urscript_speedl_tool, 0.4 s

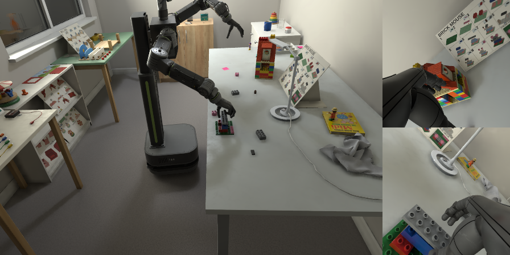R 138 708 1173, 0 100 0, 100 0 2, 48, tips 13 9 105, 20 70 106, 5 70 105, -8 34 56, -18 33 50. L 266 456 1780, 0 100 0, -100 0 -8, 81, tips 13 10 103, 18 -89 104, 3 -90 105, -11 -90 102, -24 -88 86. Base. Camera 1527, -3 55 84, 100 6 0

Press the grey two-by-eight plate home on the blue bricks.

speedl(in_tool([-0.002, -0.008, -0.032, 0.01, -0.01, 0.19]), a=5) # right
rq_move(100) # right
set_thumb([0.000, 0.000, 0.000]) # right
set_index([0.000, 0.000, 0.000]) # right
set_middle([0.000, 0.000, 0.000]) # right
set_ring([0.000, 0.000, 0.000]) # right
set_little([0.000, 0.000, 0.000]) # right
speedl(in_tool([0.000, 0.000, 0.000, 0.00, 0.00, 0.00]), a=5) # left
rq_move(0) # left
set_thumb([0.000, 0.000, 0.000]) # left
set_index([0.000, 0.000, 0.000]) # left
set_middle([0.000, 0.000, 0.000]) # left
set_ring([0.000, 0.000, 0.000]) # left
set_little([0.000, 0.000, 0.000]) # left
set_base([0.000, 0.000, 0.000])
